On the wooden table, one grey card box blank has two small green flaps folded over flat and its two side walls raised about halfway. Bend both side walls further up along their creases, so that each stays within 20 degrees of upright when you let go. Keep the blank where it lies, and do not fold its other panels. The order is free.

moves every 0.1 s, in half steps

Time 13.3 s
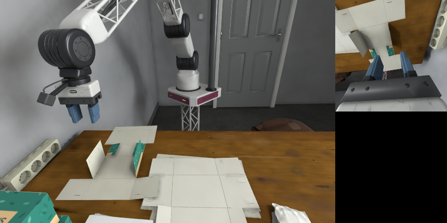C525 R438553361497600500400497507044e494437493

hold
hold
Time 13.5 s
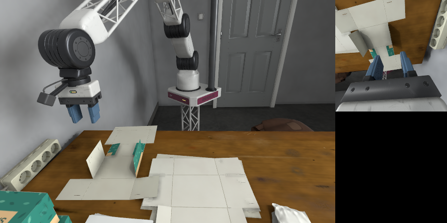C525 R438554361497600500400497507044e494437493

hold
hold
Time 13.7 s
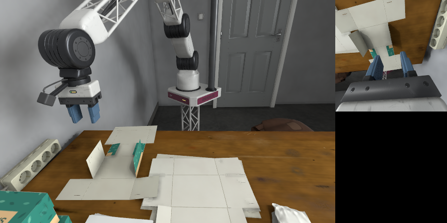C525 R438554361497600500400497507044e494437493

hold
hold
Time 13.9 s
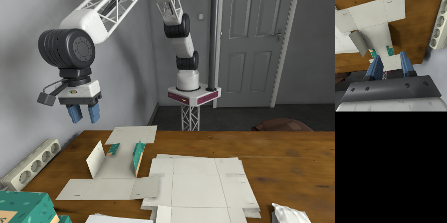C525 R438554361497600500400497507044e494437493

done
